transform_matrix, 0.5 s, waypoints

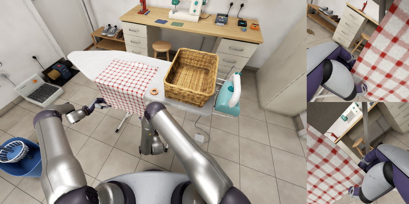R 503 70 670, 62 75 -21, 77 -64 0, 23, tips 17 30 137, 24 69 138, 5 69 138, -13 70 134. L 623 338 656, 21 -89 -41, -97 -23 0, 21, tips 17 -31 137, 24 -69 138, 5 -69 138, -13 -69 134. Camera 44 0 1436, 61 0 -79, -1 -100 0
right matrix: 0.134 0.770 0.623 0.503 0.156 -0.638 0.754 0.070 0.979 -0.004 -0.206 0.670; gripper: 0.023; thumb: 0.017 0.030 0.137; index: 0.024 0.069 0.138; middle: 0.005 0.069 0.138; ring: -0.013 0.070 0.134
left matrix: 0.094 -0.974 0.205 0.623 -0.398 -0.226 -0.889 0.338 0.913 0.002 -0.409 0.656; gripper: 0.021; thumb: 0.017 -0.031 0.137; index: 0.024 -0.069 0.138; middle: 0.005 -0.069 0.138; ring: -0.013 -0.069 0.134

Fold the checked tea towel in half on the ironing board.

right gripper: 0.005; thumb: 0.017 0.039 0.137; index: 0.024 0.059 0.138; middle: 0.005 0.059 0.138; ring: -0.013 0.060 0.134
left gripper: 0.003; thumb: 0.017 -0.041 0.137; index: 0.024 -0.059 0.138; middle: 0.005 -0.059 0.138; ring: -0.013 -0.059 0.134
